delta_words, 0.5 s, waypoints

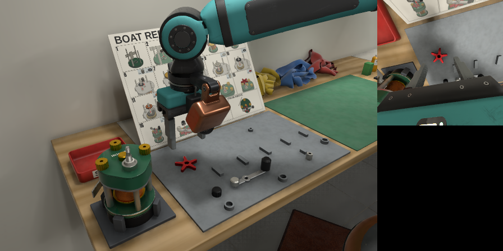R -10 336 541, 0 100 0, 85 0 53, 66. Camera 409, -1 49 87, 100 2 0

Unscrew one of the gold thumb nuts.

R left 7 up 113 near 12 cw 31 close 14
